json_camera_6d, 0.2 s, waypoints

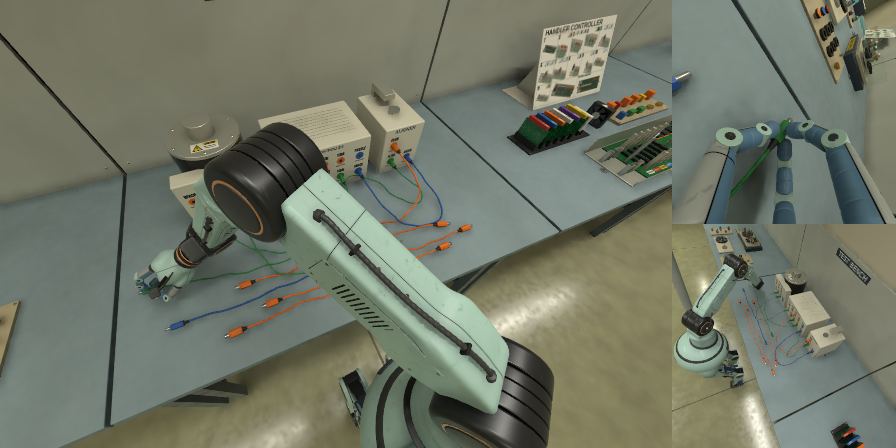R -462 159 651, -78 54 32, -54 -83 9, 11, tips 0 -14 146, 10 6 145, -13 8 146. Base. Head -22 55. Camera 670, 0 -57 -82
{"arm": {"position": [-0.462, 0.159, 0.651], "rotation": [-0.318, 0.110, -0.942, -0.545, -0.834, 0.087], "gripper": 0.011, "thumb": [0.000, -0.014, 0.146], "index": [0.010, 0.006, 0.145], "middle": [-0.013, 0.008, 0.146]}, "base": [0.000, 0.000, 0.000], "head": [-0.385, 0.961]}

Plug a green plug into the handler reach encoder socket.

{"arm": {"position": [-0.511, 0.111, 0.664], "rotation": [-0.355, 0.089, -0.931, -0.489, -0.866, 0.104], "gripper": 0.000, "thumb": [0.000, -0.011, 0.145], "index": [0.009, 0.006, 0.145], "middle": [-0.009, 0.004, 0.144]}, "base": [0.000, 0.000, 0.000], "head": [-0.386, 0.957]}
